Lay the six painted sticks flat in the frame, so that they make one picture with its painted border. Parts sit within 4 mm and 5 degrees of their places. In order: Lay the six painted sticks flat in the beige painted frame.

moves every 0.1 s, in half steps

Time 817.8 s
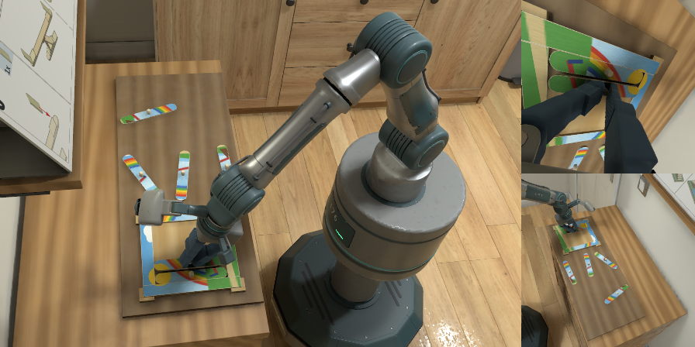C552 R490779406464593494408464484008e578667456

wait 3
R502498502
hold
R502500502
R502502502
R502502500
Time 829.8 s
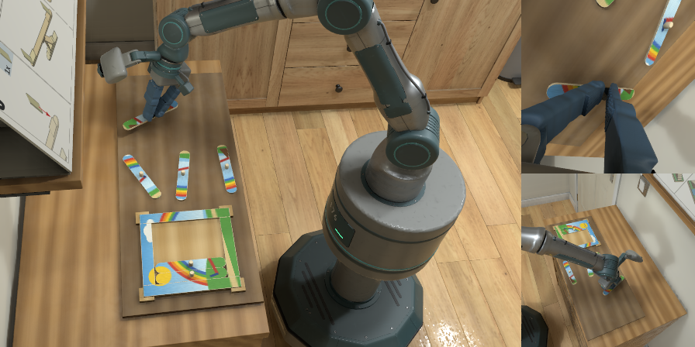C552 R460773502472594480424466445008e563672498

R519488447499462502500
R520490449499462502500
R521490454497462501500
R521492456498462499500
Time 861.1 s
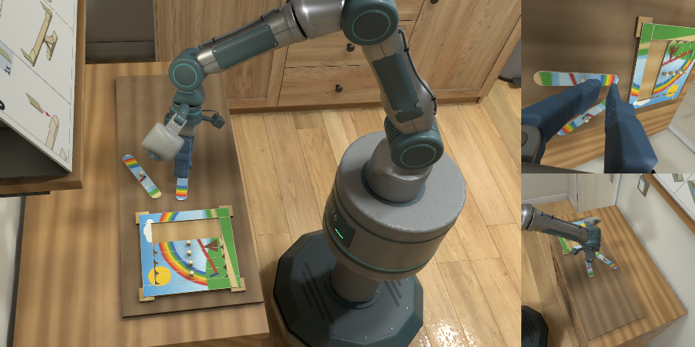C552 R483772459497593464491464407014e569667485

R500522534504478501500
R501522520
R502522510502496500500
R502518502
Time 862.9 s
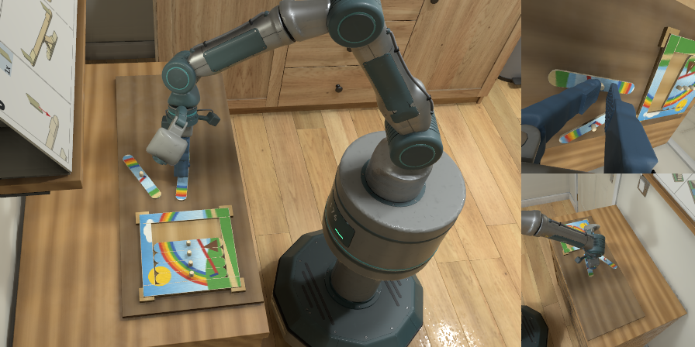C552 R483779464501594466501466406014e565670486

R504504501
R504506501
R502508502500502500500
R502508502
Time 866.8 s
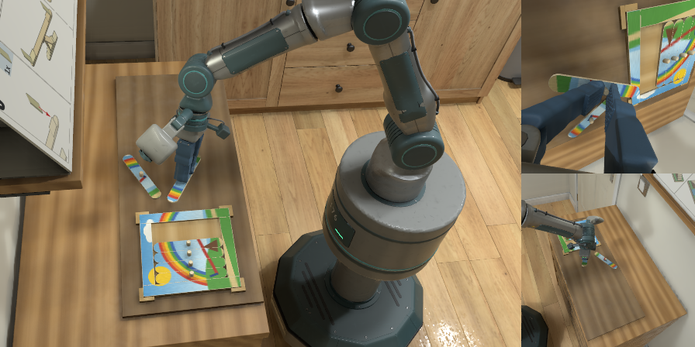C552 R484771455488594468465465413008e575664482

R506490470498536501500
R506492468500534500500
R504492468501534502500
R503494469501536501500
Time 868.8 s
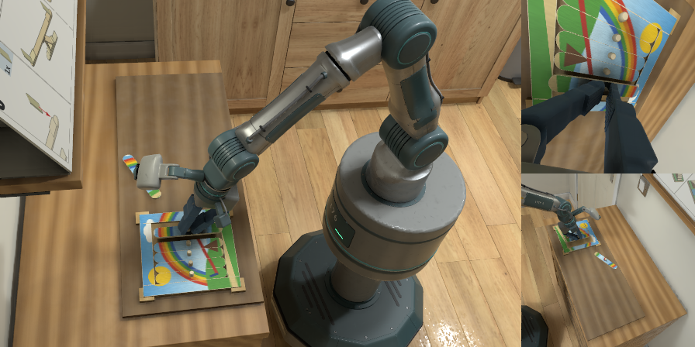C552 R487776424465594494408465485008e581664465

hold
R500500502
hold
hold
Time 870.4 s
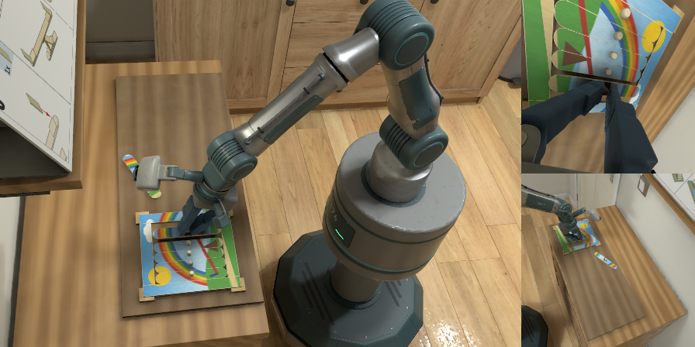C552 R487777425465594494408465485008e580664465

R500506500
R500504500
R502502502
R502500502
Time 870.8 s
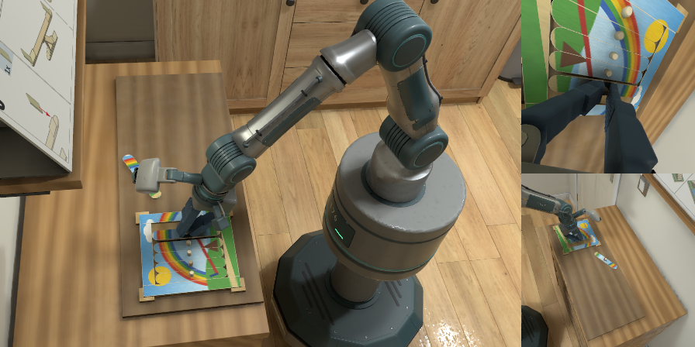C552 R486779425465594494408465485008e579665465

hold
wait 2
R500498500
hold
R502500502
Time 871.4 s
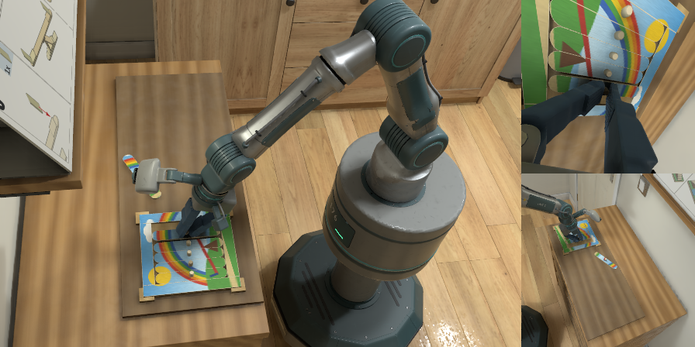C552 R486779425465594494408465485008e579665465

R504502502
R502502502
hold
R500500500
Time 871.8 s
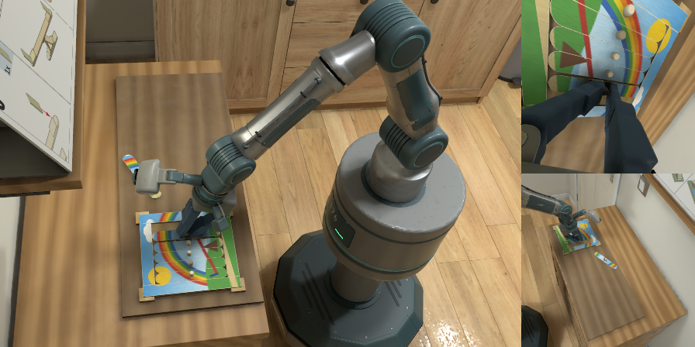C552 R486780425465594494408465485008e579665465

R502500500
R502502500
R502500500
R502500498
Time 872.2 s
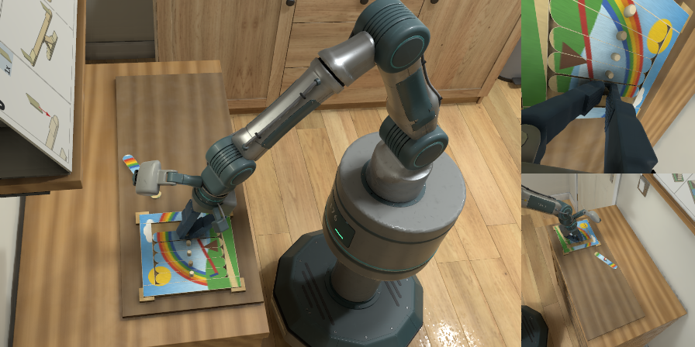C552 R486780424465594494408465485008e578665464

hold
R502500500
hold
R502498502
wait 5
R502498500
hold
R502496500
hold
R500496500
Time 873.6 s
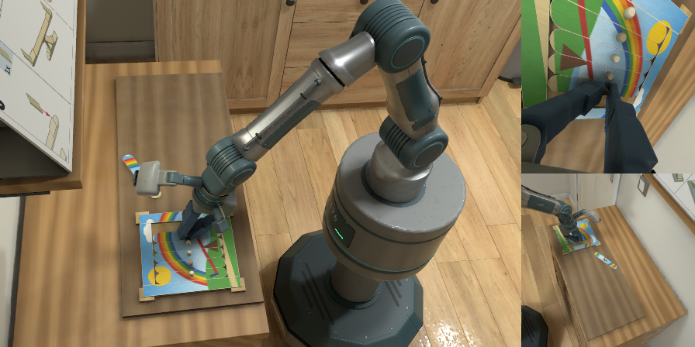C552 R487780424465594494408465485008e578665464

hold
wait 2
R502498500500500500506
R502496500
hold
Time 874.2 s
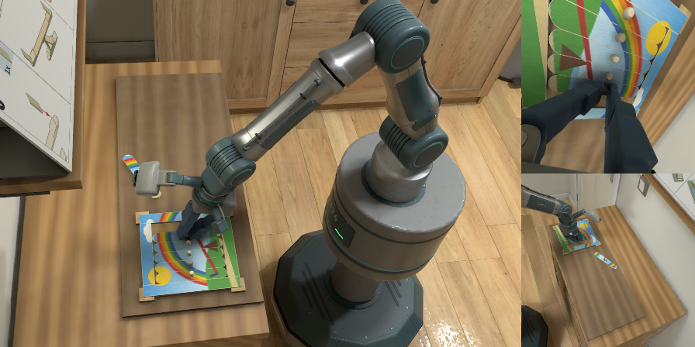C552 R486780424465594494408465485014e578665464

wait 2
R502496502
R502494502
hold
R500492500
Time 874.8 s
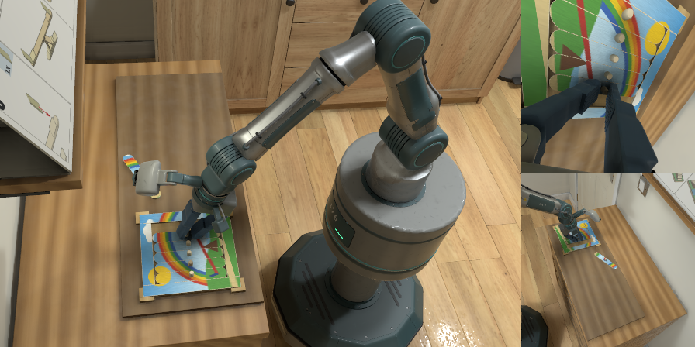C552 R487779424465594494408465485014e579665464

R500492500
R500488500
R502486502
R502484502
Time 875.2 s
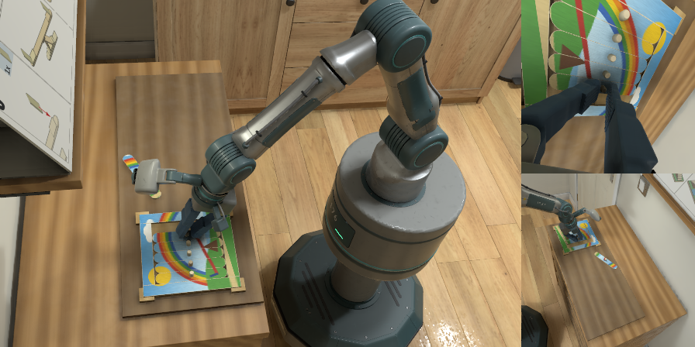C552 R486778424465594494408465485014e579665464

R502484502
R502486502
R502488502
hold
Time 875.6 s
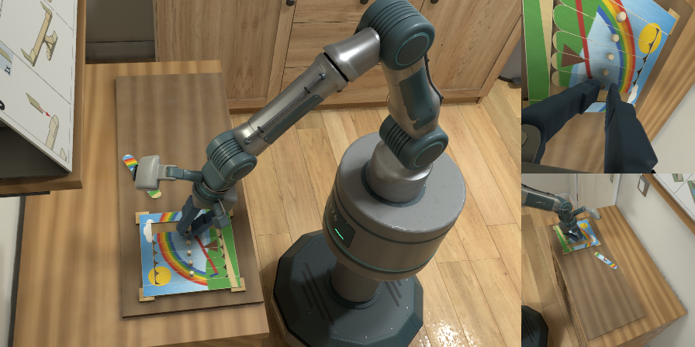C552 R487775424465594494408465485014e580664465

hold
hold
R500488502
R498478506500502500500
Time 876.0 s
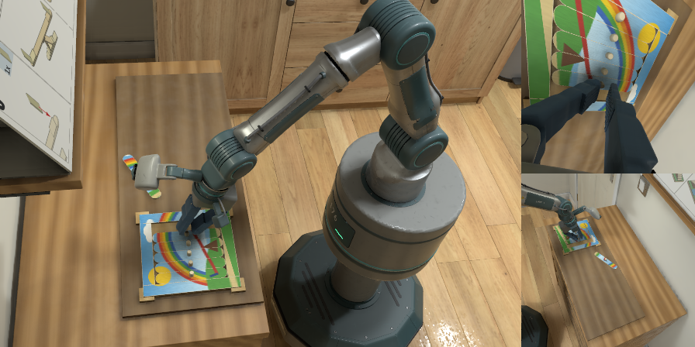C552 R486774424465594494408465485014e581664465

R489472520498508500500
R478476535498518500500
R469482548500526500500
R467488551502532500500
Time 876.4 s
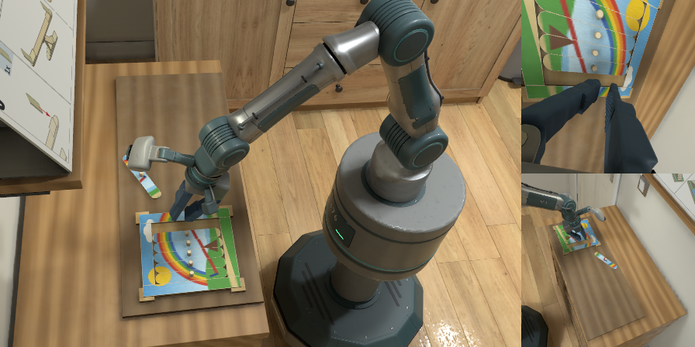C552 R481770431465594498406465497014e580663467

R469492553502536500500
R470494551500538500500
R472498549500538500500
R472498548501536502500
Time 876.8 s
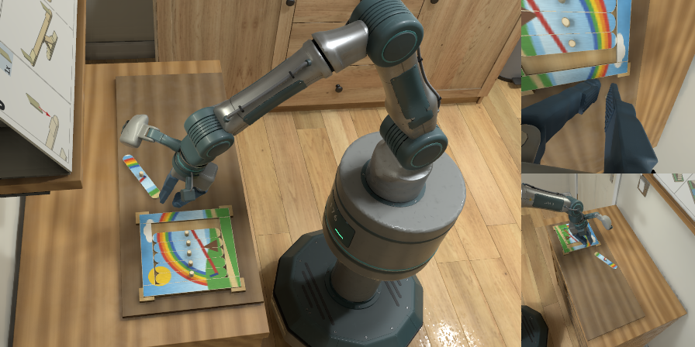C552 R475770441466594507409466522014e576665468

R471498545503536501500
R471498546502536499500
R471500545500538500500
R471502546500536500500
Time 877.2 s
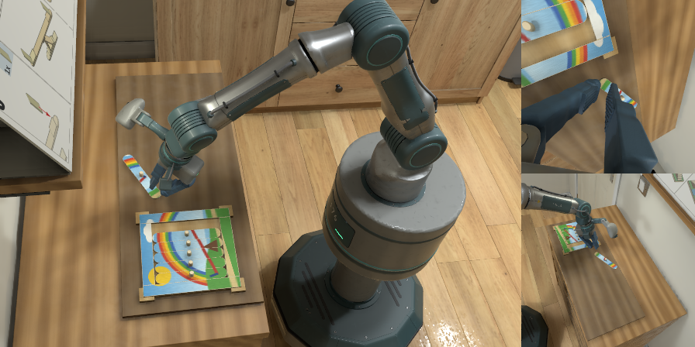C552 R469770450469594515417466544014e571668468

R472502546500536500500
R474504546502536499500
R471504553501538501500
R469508556501536501500
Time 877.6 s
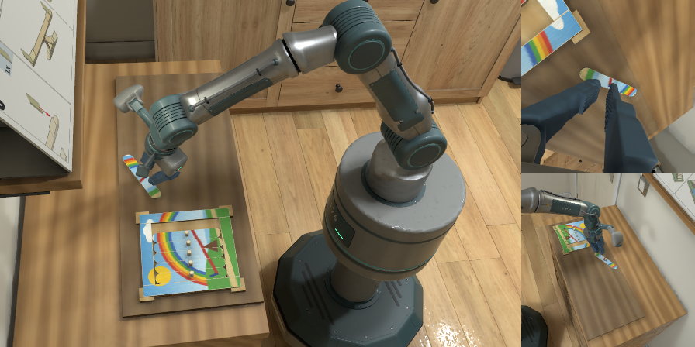C552 R463771460474594523431466564014e564672469

R469516552500528500500
R476524542500520500500
R486526527502512501500
R496522511
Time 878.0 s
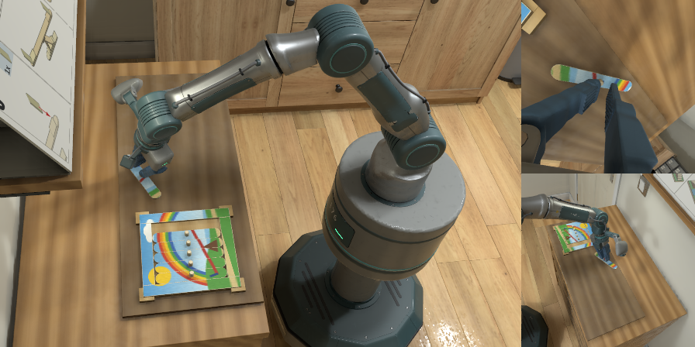C552 R458776467478594526440466572014e558676471

R499516502
R500510500
hold
hold
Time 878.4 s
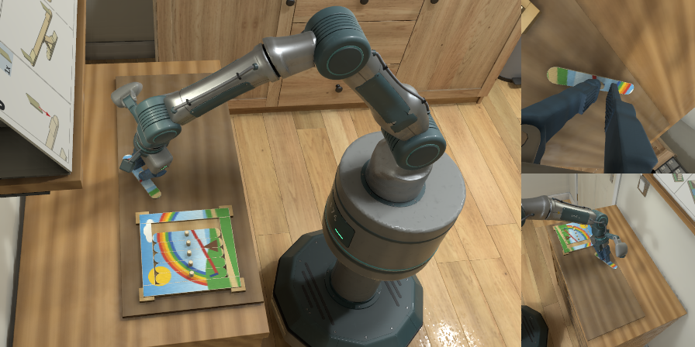C552 R458779467478594526440466572014e557677471

hold
R503498499
hold
hold
R503498499
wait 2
R503498499
R502500496
R502504496498500499500
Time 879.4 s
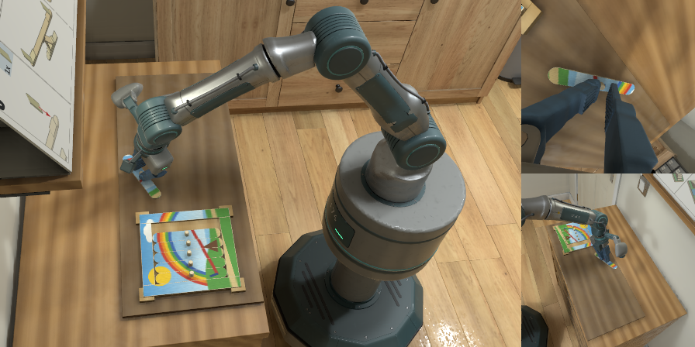C552 R458779467478594526440466572014e557677471

R502506496
R501506498
R501506498
R500504500
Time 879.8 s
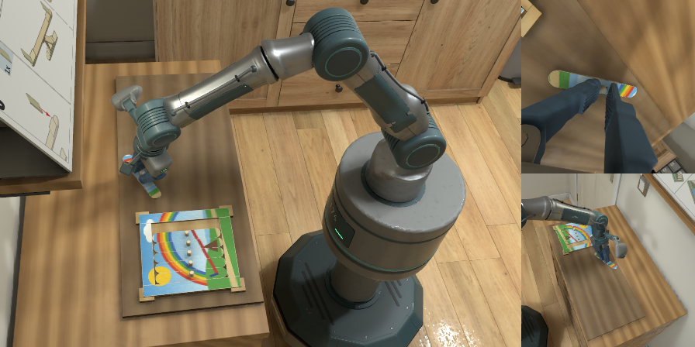C552 R458781466478594525440467572014e556678470

R502504501
R502502501
hold
R503500499
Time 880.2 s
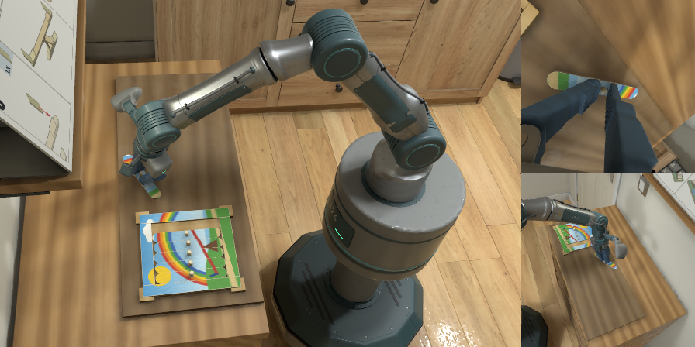C552 R458782467478594525440466572014e555678470

R503500499
hold
R502502501
R502498501
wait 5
R502498501502500501494
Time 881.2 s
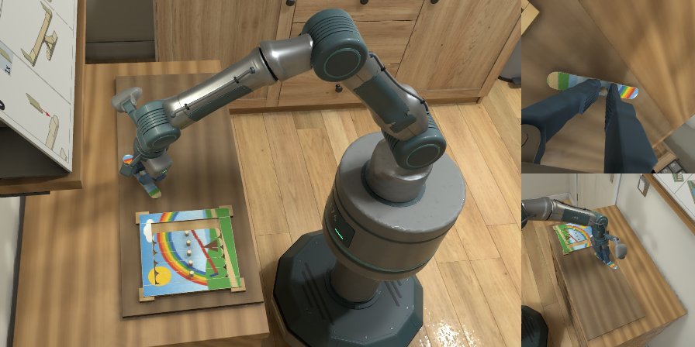C552 R458782467478594525440467572014e555678470

hold
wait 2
R501498498
hold
hold
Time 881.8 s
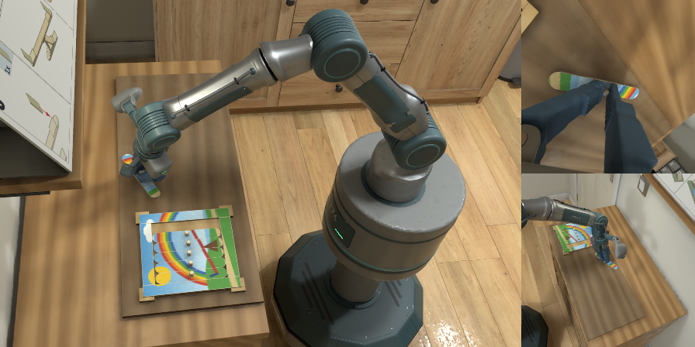C552 R458782467478594526440466572008e555678470

hold
R502492501
R503486499
R504476500500498500500
R506468497500496500500
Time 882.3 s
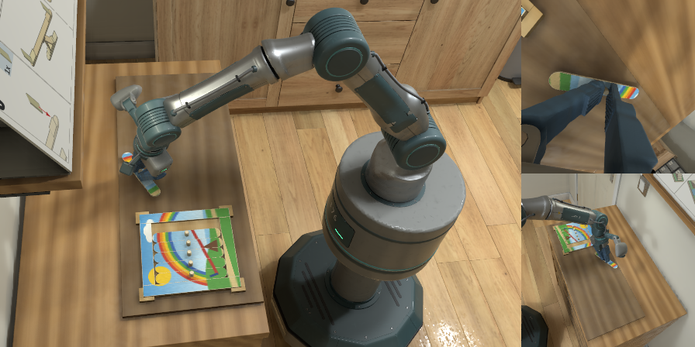C552 R458779466478594526439466571008e556678470

R511462488500488500500
R517460478500478500500
R527464467502470501500
R530472462502466501500
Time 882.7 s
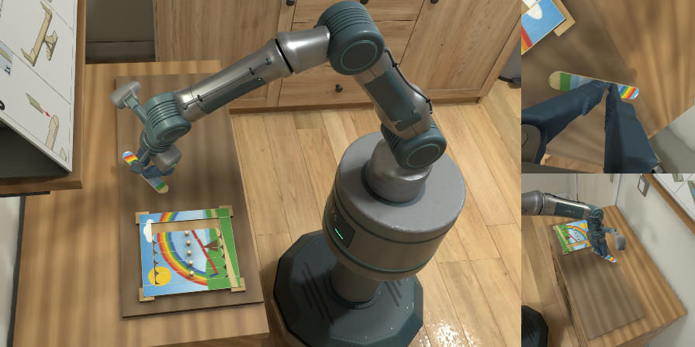C552 R462772462474594523429465561008e562673470

R532482459502464501500
R530488460500462503500
R531488464500462503500
R531490466499462501500
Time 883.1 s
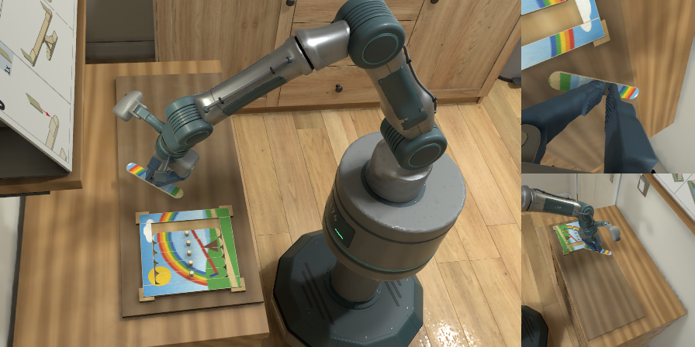C552 R468770454467593516416464540008e570668470

R532492463498462501500
R529496462500462503500
R531496462499464503500
R529498462499464503500
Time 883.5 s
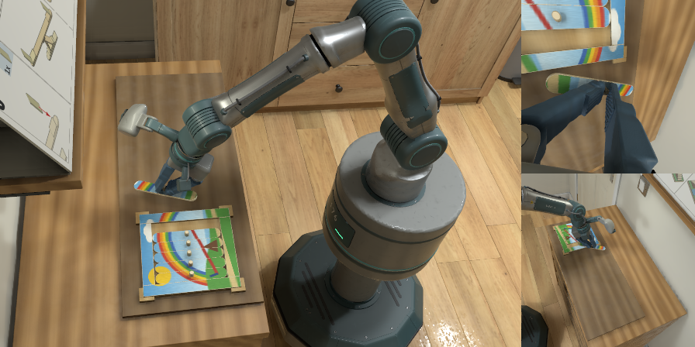C552 R473770446463593507409462517008e576665470

R531498462500462500500
R533500459500462500500
R537502457499462503500
R540504453499464502500
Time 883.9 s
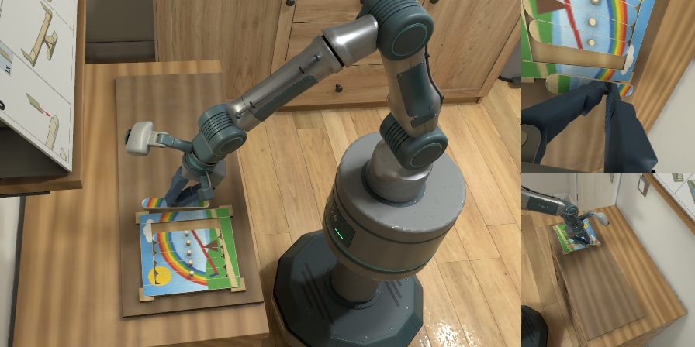C552 R480770438461592497408461492008e581663470

R539508457498470502500
R532516462498480500500
R522520474498490500500
R512522488
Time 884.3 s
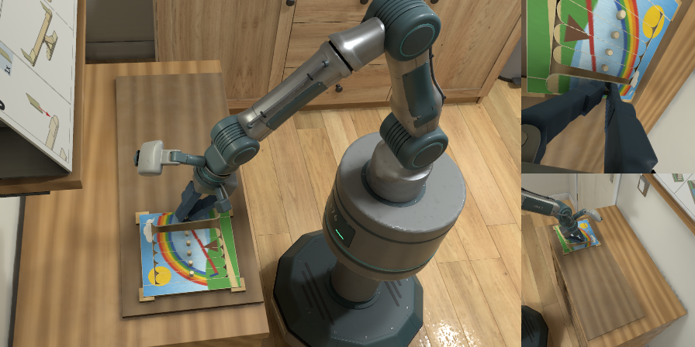C552 R485774431461592492410460481008e583662469

R506516498
R504510500
R502504500
hold
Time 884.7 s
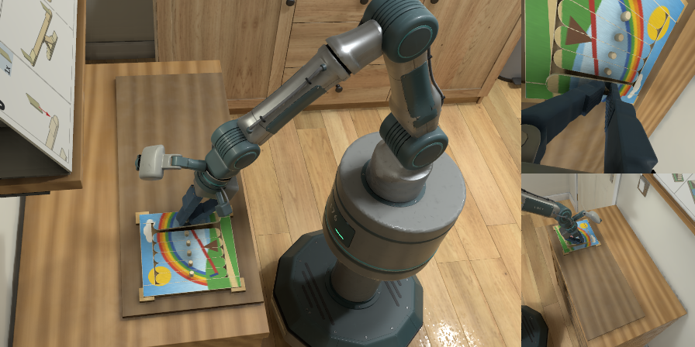C552 R486776431461592492410460481008e582662469

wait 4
R502496502
R502496504
hold
hold
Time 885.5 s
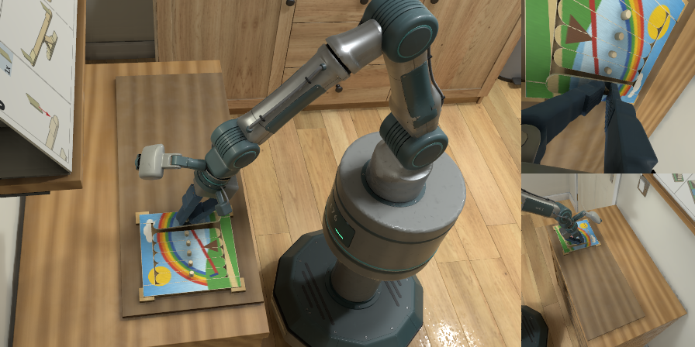C552 R486776431461592492410460481008e582662469

hold
R500498500500498506500
R500500500498498510500
R500502500498496516500
R500502500496496516500
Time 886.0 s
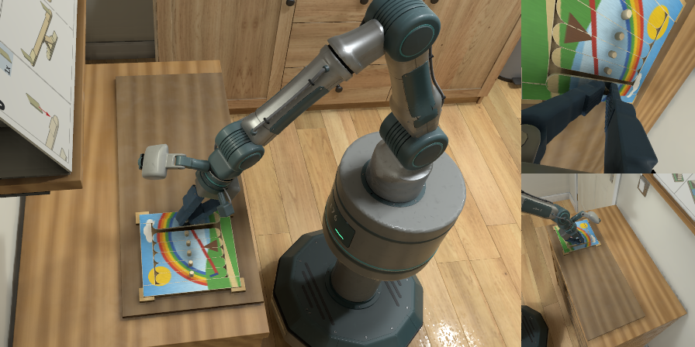C552 R485777431456589490413455480008e583662469

R502502498497498514500
R502502498496498510500
R502504498
R500502502500500502500
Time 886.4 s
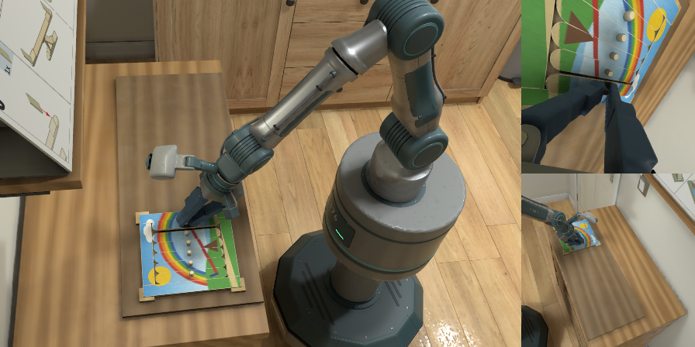C552 R485778430450586488417448480008e584661469

R500500502
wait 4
R502498500
hold
R502500498
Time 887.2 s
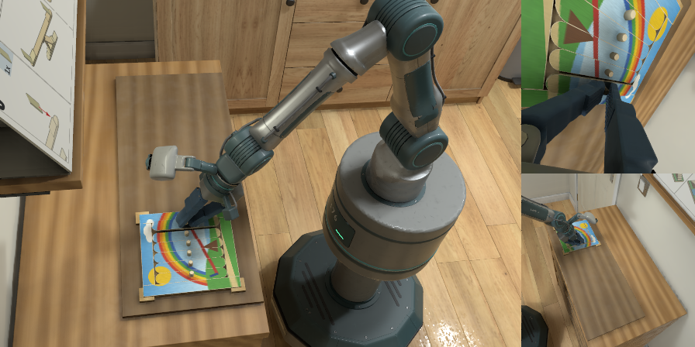C552 R485778430450586488417448480008e584662469

hold
hold
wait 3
R504498502
R504500502
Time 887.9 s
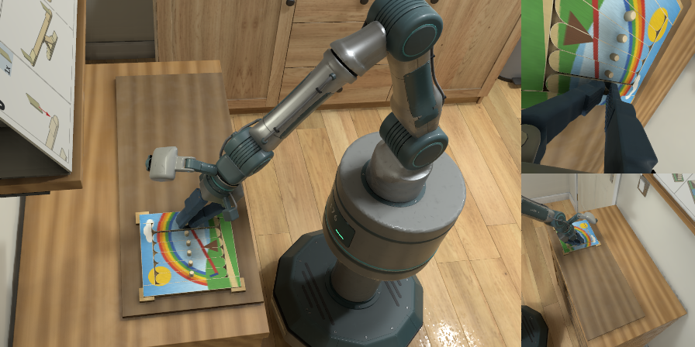C552 R485778430450586488417448480008e584662469

R502502500
R502502500
R502502500
R502502502
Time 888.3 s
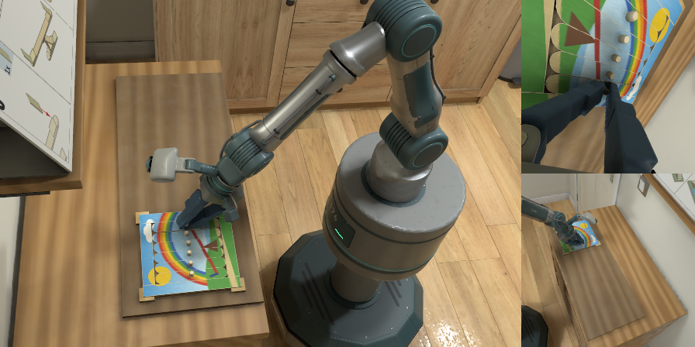C552 R485779430450586488417448480008e584662469

hold
R502500502
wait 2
R502500500
hold
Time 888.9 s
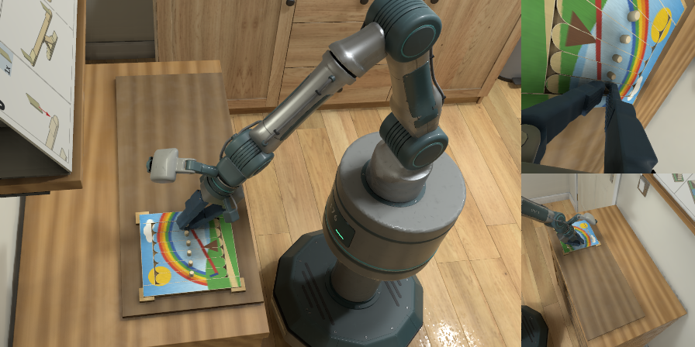C552 R485780430450586488417448480008e583662469

hold
R502498502
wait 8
R502496500500500500506
hold
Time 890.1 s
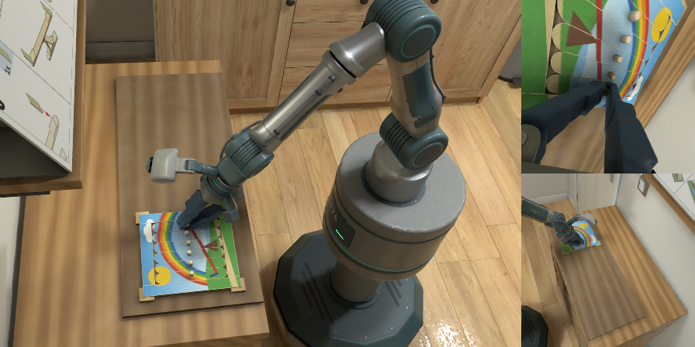C552 R485779430450586488417448480009e583662469

hold
hold
R502500502
hold
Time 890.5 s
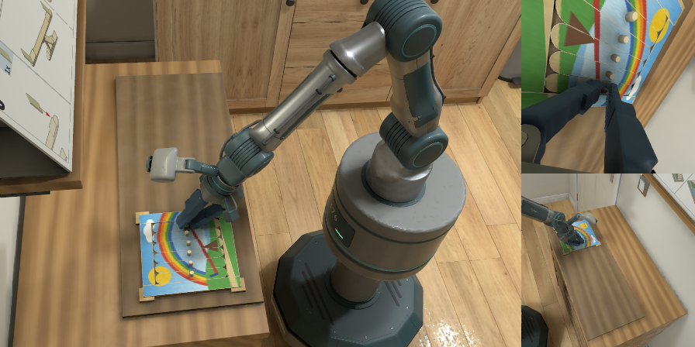C552 R485779430450586488417448480012e584662469

R502498502
R504496502
R504494502
R502492502
